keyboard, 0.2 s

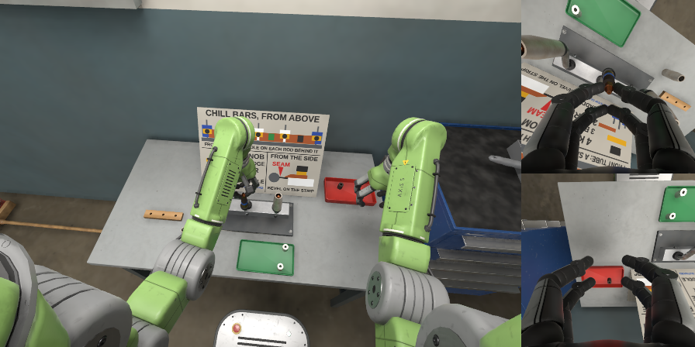R 324 615 341, 0 100 0, -100 0 8, 40, tips 18 -28 147, 18 28 147, -18 28 146, -18 -28 146. L -60 658 394, 0 100 0, -93 0 -37, 9, tips 18 13 146, 18 -12 145, -18 -6 143, -18 6 143. Base. Head 5 55. Camera 1639, 0 82 57, 100 0 0

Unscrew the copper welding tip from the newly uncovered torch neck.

L> a3 r1 s1 q8 x9
